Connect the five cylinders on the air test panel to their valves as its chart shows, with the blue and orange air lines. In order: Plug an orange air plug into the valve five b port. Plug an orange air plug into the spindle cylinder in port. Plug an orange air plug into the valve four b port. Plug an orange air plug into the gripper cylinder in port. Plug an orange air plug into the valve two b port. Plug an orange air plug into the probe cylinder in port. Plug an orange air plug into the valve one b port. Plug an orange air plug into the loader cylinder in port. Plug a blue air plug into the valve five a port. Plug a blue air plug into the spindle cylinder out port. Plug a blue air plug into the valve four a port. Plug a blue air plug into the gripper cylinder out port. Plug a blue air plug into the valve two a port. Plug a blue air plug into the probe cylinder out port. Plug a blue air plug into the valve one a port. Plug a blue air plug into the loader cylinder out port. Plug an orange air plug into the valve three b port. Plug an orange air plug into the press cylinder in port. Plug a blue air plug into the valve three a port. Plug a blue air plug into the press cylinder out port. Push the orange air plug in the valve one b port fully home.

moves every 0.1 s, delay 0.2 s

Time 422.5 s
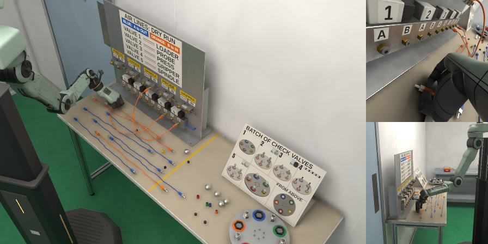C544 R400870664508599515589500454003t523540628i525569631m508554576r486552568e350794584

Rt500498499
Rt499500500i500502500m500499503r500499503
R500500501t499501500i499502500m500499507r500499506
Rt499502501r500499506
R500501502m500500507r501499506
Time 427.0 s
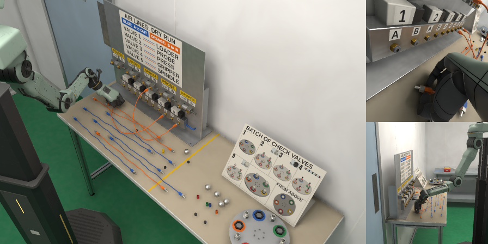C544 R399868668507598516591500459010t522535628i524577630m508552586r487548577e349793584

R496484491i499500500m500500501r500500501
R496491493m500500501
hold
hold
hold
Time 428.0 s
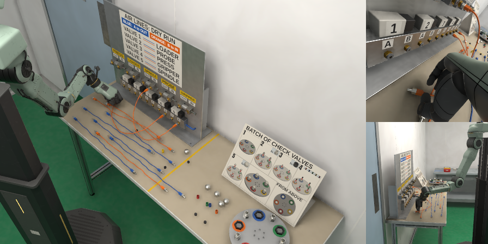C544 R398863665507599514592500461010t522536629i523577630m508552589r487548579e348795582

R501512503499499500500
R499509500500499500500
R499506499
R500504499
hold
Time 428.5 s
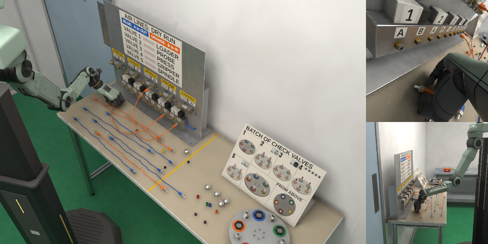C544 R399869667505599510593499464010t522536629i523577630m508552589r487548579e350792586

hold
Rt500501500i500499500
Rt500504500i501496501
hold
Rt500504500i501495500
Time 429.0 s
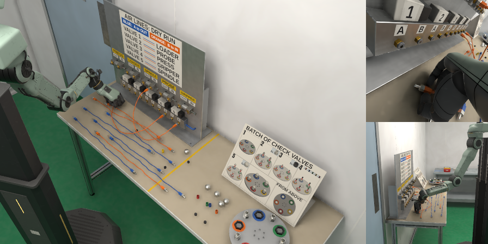C544 R399870667505599510593499464008t522537629i524576630m508552589r487548579e350792586

Ri500494500
hold
Rt500497500i500499500
Rt500504497i501495496m500500498r500501499
Rt501512493i502488492m500500496r500500497
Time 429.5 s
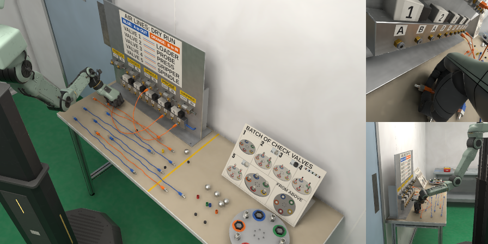C544 R399870667505599510593499464003t522539629i524570631m508552589r487548579e350792586

Rt502517491i503484490r500500496
Ri503486492m500500496
R500497500t503517492i503485493m500500496r500500497
R500493500m500500496r500500497
R499489498m500500496r500500497
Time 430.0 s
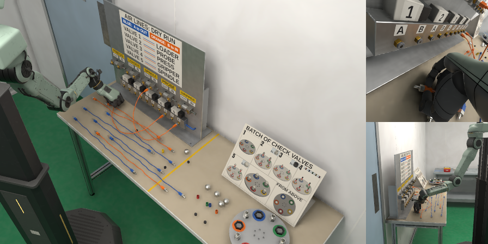C544 R399869667505599510593499464000t522541627i525567628m508552584r487548575e350792586

R499487495m500500496r500501497
R499487495r500501497
R499489496m500500497r500501497
R500494499
R500499500t503518491m500501498r500501498
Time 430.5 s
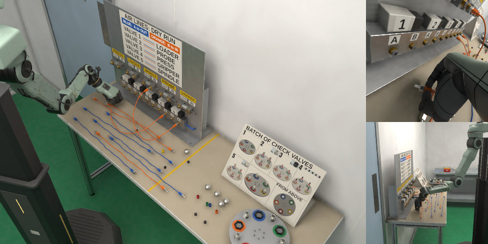C544 R398863665505599511593499464000t522541628i525566629m508553578r487549570e349794583

R500500500
hold
R500501500m500501499r500502499
R500508504
R501516507
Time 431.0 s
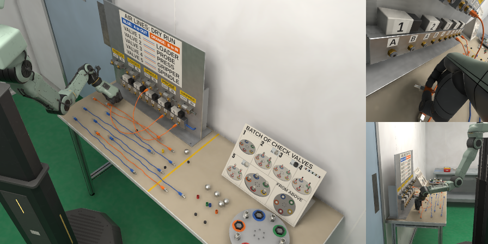C544 R398863665505599510593499464000t522541628i525567629m508554576r487551568e349794583

R501517505
R500512502t502513493i502489494
R500506500501501500500t501505498i501496498
Rt500499500i500499500
Ri500501500
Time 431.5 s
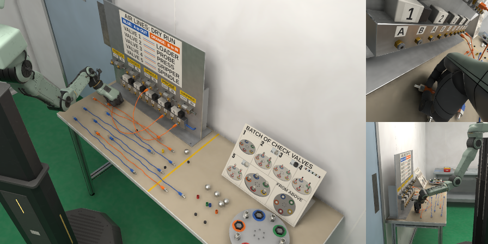C544 R398870667505599510593499463001t522541628i525567629m508554576r487552567e350792587

hold
R500500500t500500499i500501499
Rt500499499i500501499
hold
Ri500501500
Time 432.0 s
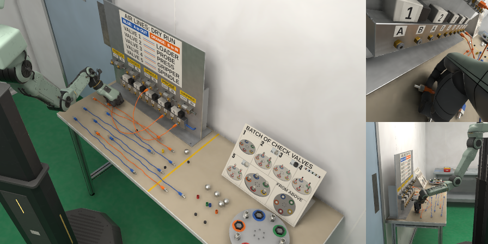C544 R399869667505599511593499463004t522538628i525569629m508554576r487552567e350792586

R500500501
R500501503
Rt500500501i499502501m500499505r500498504
R500501501t500501501i499503501m500499507r500499506
Rt500502501m500500507r500499506
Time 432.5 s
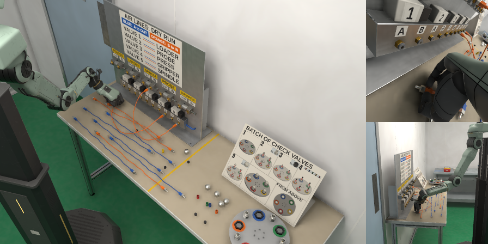C544 R399870668505599511593499463005t522538628i524570629m508554576r487552568e350792587

Rt500503500i500497501m500499510r500498509
Rt500506500
Ri500495500
Rt501503499i501497498
Rt502509495i502491494m500500497r500500497
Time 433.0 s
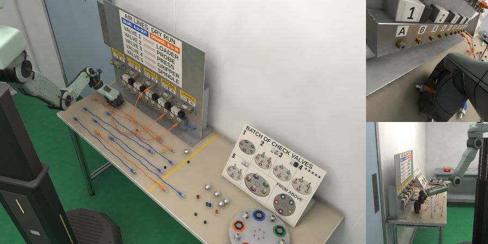C544 R399870668505599511593499463001t521541629i524570631m508552589r487548579e350792587

Rt503515491i503485490m500499496
Rt502518490i503484491r500500496
Ri503484492m500500496r500500497
R500498500m500500496r500500497
R500494500m500500496r500500497
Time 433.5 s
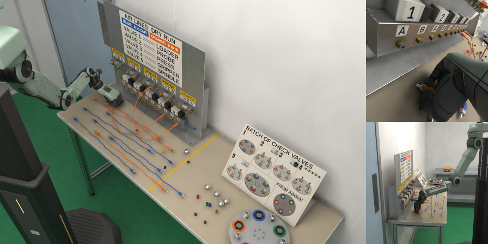C544 R399870668505599511593499463000t522543628i526568629m508551585r487549575e350792587

R500491499t503517491m500500496r500501497
R500488497
R499487495m500500496r500501497
R499488496
R499491497t504517491m500501497r500501497
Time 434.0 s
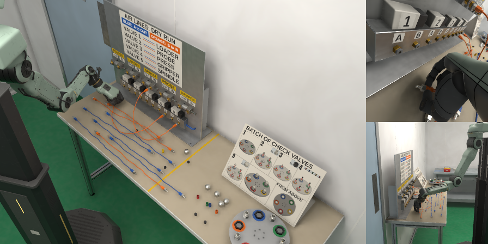C544 R398865667505599511593499463000t521543628i527568630m508552579r487550571e349793585

hold
hold
Rm500502499r500501499
hold
R499501501
R496503504501501499500
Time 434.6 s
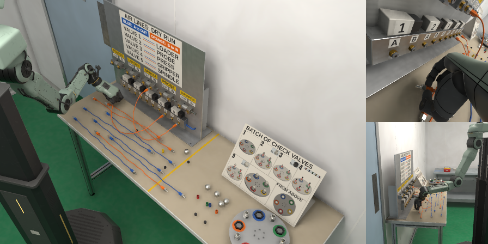C544 R398862666505599511593499463000t522543628i527568630m508554576r487551568e349794584

R493507507503502499500
R491513508504502499500
R493515506503502499500
R496511503
R499506501t502509496i500492496
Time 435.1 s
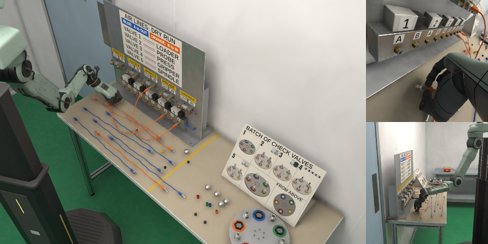C544 R395867669507599515592499460000t522543628i527568630m508554575r487551568e348793586

R500502500501500500500t501500500i500499500
R501500500t500499500i500501500
hold
Rt500500499
Rt500499499i500501499
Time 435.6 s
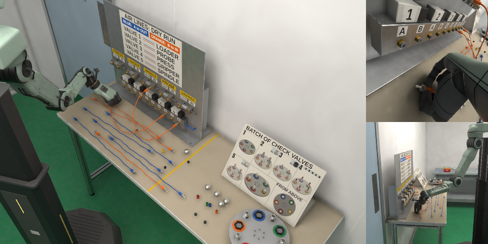C544 R395869670507598516592500460002t522541629i526570630m508554575r487551568e348792587

Rt500496499i500505499m500500501r500500501
Rt500494500i499508500m500499506r500498505
Ri497506501m500499507r500499506
Rt500498501m500500507r500499506
R500497500m500500507r500499506
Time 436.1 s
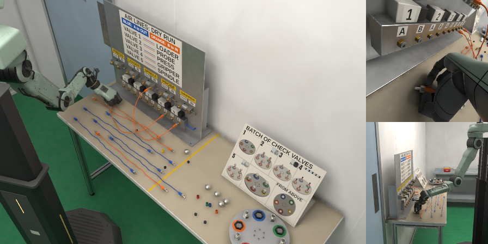C544 R395869670507598516592500460008t522537628i526574629m508554577r487551569e348792587

R500491500m500499506r500499506
R498486497m500499505r500499504
R496484491
R496487491
Rr500500501
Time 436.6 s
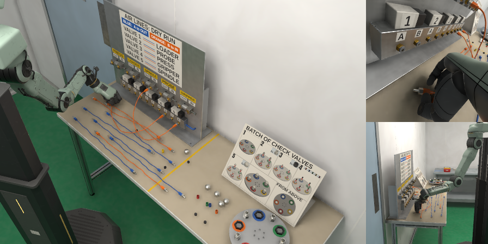C544 R394865669507598516592500460011t522535629i524577630m508553589r487549579e347794583

R500499499
hold
hold
R500500499499498500500
R501500498497496501500
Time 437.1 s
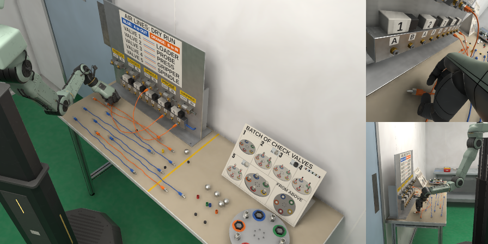C544 R393862667507598516592500460011t522535629i524577630m508553589r487549580e347795582

R501500498496493501500
R501500499495490501500
R501500499495492501500
R501500498497495501500
hold
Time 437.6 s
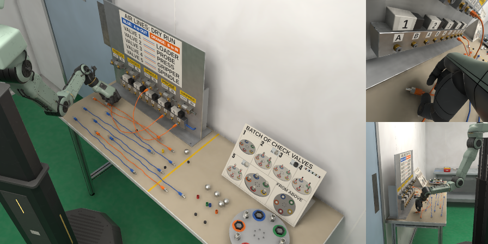C544 R394862666504599510596499471011t522535629i524577630m508553589r487549580e347796581

hold
hold
R501506507501499499500
R503512513502499499500
R502513510
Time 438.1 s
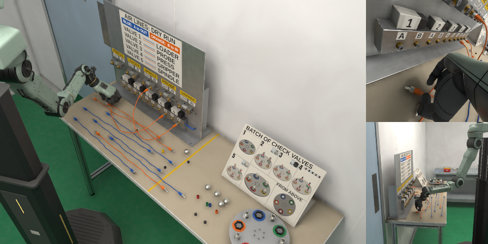C544 R394863666504600509597499474011t522535629i524577630m508553589r487549580e347795581

R501511503
R500509500
R500506499
R500504500
hold
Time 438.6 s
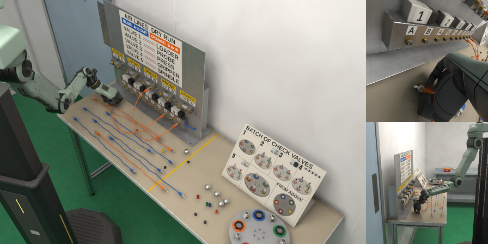C544 R395869669504599510597498475011t522535629i524577630m508553589r487549580e348794584

hold
Rt501501500i500498500
Rt500505500i500495500
hold
Ri501495500
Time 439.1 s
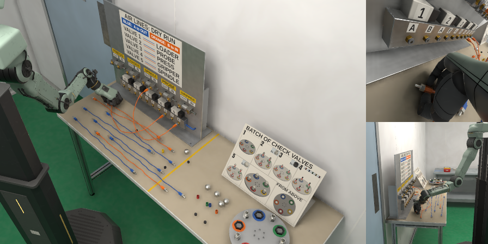C544 R395870669504599510597499475008t522537629i524576630m508553589r487549580e348794584

Ri500495500
Ri500495500
Rt500501500i500495500
Rt501502498i501497498r500500499
Rt502509495i502492495m500500497r500500497
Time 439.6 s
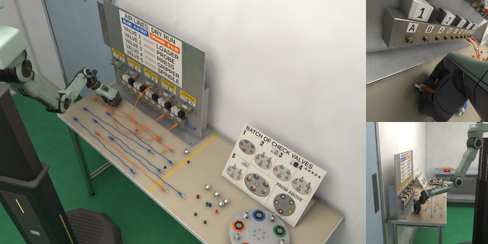C544 R395870669504599510597499475002t522540629i524569631m508553589r487549580e348794584

Rt502516491i503486490m500500496r500500496
Rt502517492i503485491
R500496500t502517492i503484491m500500496r500500497
R500493499i503484492m500500496r500500497
R499490497m500500496r500500497
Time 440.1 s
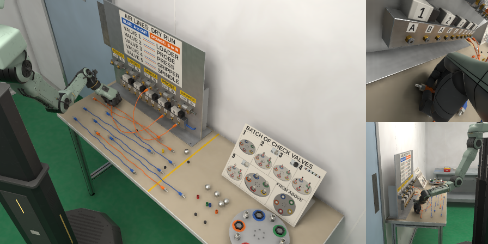C544 R395869669504599510597498475000t522542627i525568629m508553585r487549576e348794584

R499487496m500500496r500500497
R500487496m500500496r500501497
R500489496
R500493498i502484490m500501497r500501497
hold
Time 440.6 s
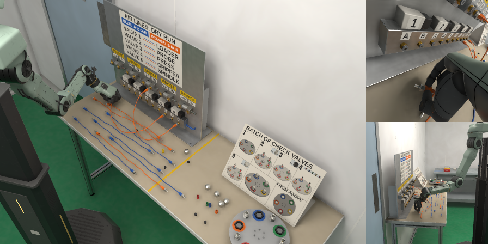C544 R395863667504599510597499475000t522542627i526567630m508553578r487550571e347796581

hold
Rm500500499r500501498
R500501500
R500509503
R501516506
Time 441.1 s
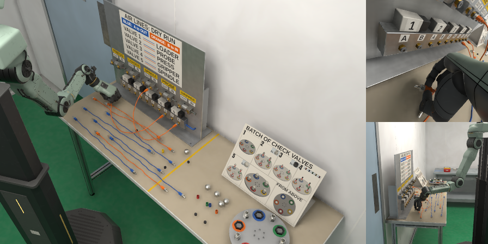C544 R395863667504599510597499475000t521542627i526567630m508554576r487551568e347796581

R501516506500499500500
R500512502t503513494i501488493r500501500
Rt501504498i500495498r500501500
R500501500t500499500i499500500r500499500
R500500500i499500500r500499500
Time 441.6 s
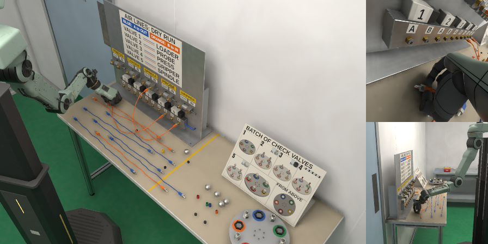C544 R395869669504599510597498475000t522542627i527567630m508554576r487552567e348794584

Ri500501500
Rt500500499
Rt500499499i500502499
Rt500498500i500501499
hold
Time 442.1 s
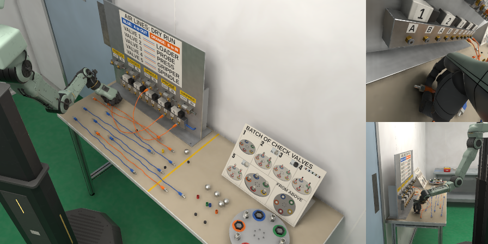C544 R395869669504599510597499476003t521540627i526570631m508554576r487551567e348794584

hold
Rt501501500i499502500m500499506r500499505
R500500501t501501501m500499507r500499506
R500501502i498502501m500500507r500500508
R500501502m499500507r500499507
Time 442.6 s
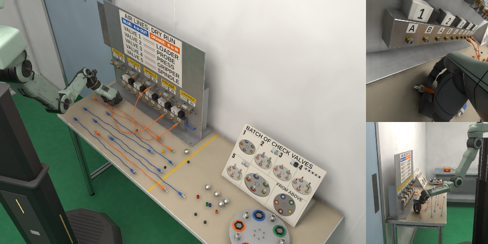C544 R395869669504599510597499476004t522539628i525572630m508553581r487550571e348794584

Rm499500506r500499506
Rm500500505
R500500500t500502500i500498500m500500503
Rt500505500i500495500r500500501
Ri500495500
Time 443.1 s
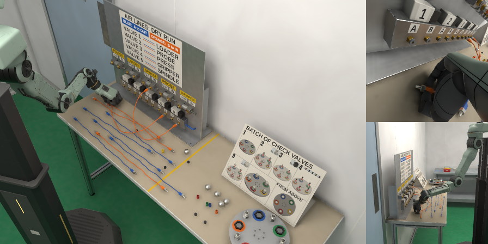C544 R395870670504599510597499476004t522539628i524572631m508553589r487549579e348793585

Rt501500500i500499499
Rt501506496i501493495m500500498r500500498
Rt502513493i503487492m500500496r500500496
Rt502518490i503483490
Ri503485492m500500496r500500496
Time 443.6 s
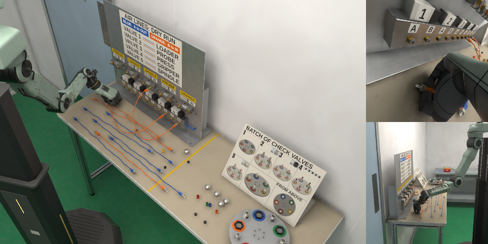C544 R395870670504599510597499476000t522542628i525569629m508552588r487549578e348793585

Rt502518491i501484492m500500496r500500497
R500496500m500500496r500500497
R500493499t504517491m500500496r500501497
R500490497m500500496r500501497
R500488496
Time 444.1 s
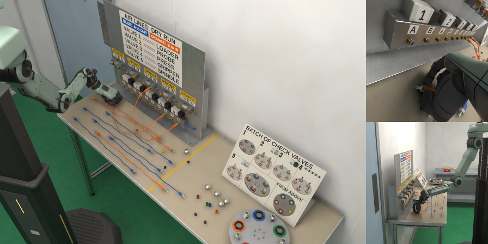C544 R395868670504599510597499475000t521543628i528568630m508552581r487549573e348794584

R499487496i499484491m500500497r500501497
R499489496
R500493498m500501498r500501498
Rt505518491r500501498
hold
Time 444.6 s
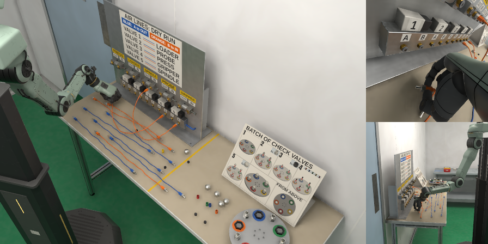C544 R395862668504599510597499476000t521543628i528568630m508553577r487551569e347796581

hold
R497502502501503500500
R494505505503507500500
R491510508504511500500
R491514508505512500500
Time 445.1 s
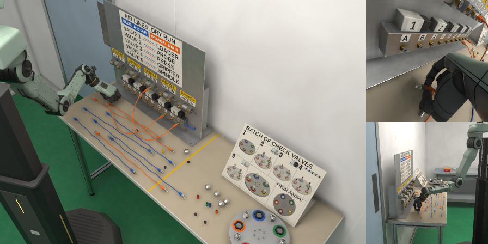C544 R393863669505599512596499471000t522543628i528568630m508553576r487551567e347795583

R494513505503508500500
R497511501501503500500t504514493i500486492
Rt501505498i499495498
R500502499t500499500i499500500
Ri499501500
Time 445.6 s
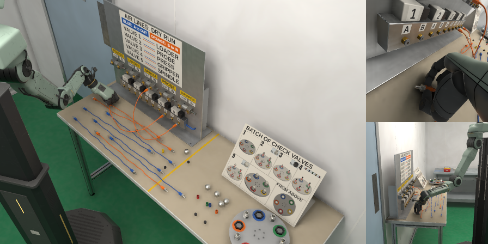C544 R391869671507598516591500459000t523543628i529568631m508553576r487551567e346791588

hold
Rt500500499i500501499
Rt500497499i500502499
R500499500t500493500i499508499m500499504r500499504
Rt500492501i497508500m500500507r500499506
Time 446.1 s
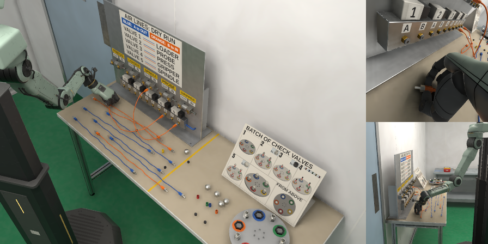C544 R391870671507599516591501459003t522540628i527571630m508553576r487551567e346791588

Rt500496501i497505501m500500507r500499507
R500499500t501500500m500500507r500499507
R500494500i499499500m500499506r500499506
R500488499t500501500r500499505
R498485495m500500503
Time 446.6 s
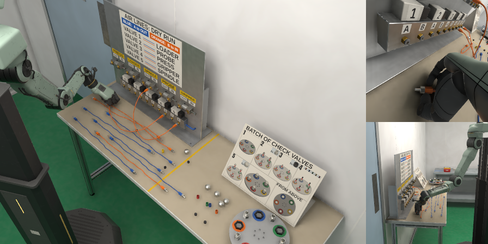C544 R391868671507598516591501459011t523535628i524578631m508552587r487549577e346792588

R496485491r500499501
R497491493
R499497497
R500500500
hold
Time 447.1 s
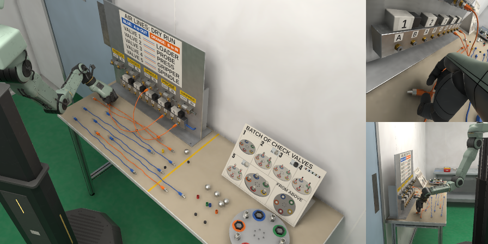C544 R390862668507598516591501459010t522535629i524577631m508552589r487548579e346794583

hold
hold
R500499499499498500500i499500500
R500499498497496500500
R501499498495493501500
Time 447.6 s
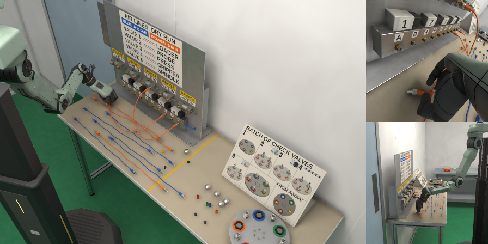C544 R390862668506599515592500460010t522535629i524577631m508552589r487548579e346794583

R501499499493491501500
R501499500492490501500
R500499500493490501500
R500499499495493500500
R500499498497496500500
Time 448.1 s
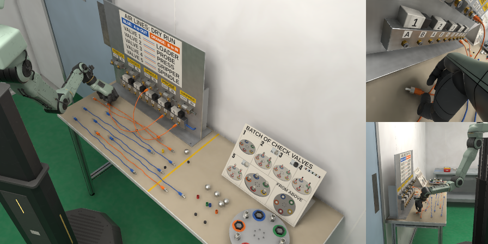C544 R390862667503600504597498476010t522535629i523577631m508552589r487548579e346794584

hold
hold
hold
R502507508498500500500
R503513514497501500500
R502514511
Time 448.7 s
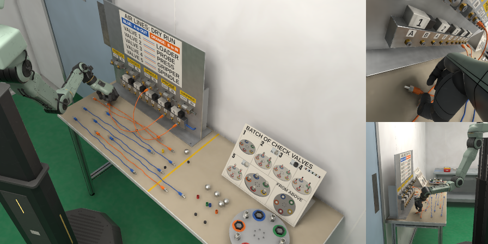C544 R390862667503600501598497480010t522535629i523577631m508552589r487548579e346793586

R501512503
R500509499
R500506498
R500503500
R500502501
